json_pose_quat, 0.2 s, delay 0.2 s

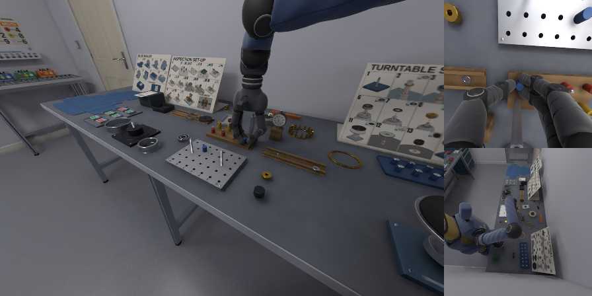R 611 -122 37, 0 0 -100, 59 81 0, 5, tips 0 -16 177, 15 11 179, -15 12 178. Base. Head -3 34. Camera 142 -8 314, 83 -4 -56, -5 -100 0
{"arm": {"position": [0.611, -0.122, 0.037], "rotation": [0.002, -0.311, -0.951, -0.001], "gripper": 0.005, "thumb": [0.000, -0.016, 0.177], "index": [0.015, 0.011, 0.179], "middle": [-0.015, 0.012, 0.178]}, "base": [0.000, 0.000, 0.000], "head": [-0.053, 0.594]}

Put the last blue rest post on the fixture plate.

{"arm": {"gripper": 0.000, "thumb": [0.000, -0.010, 0.175], "index": [0.015, 0.006, 0.177], "middle": [-0.015, 0.009, 0.177]}}
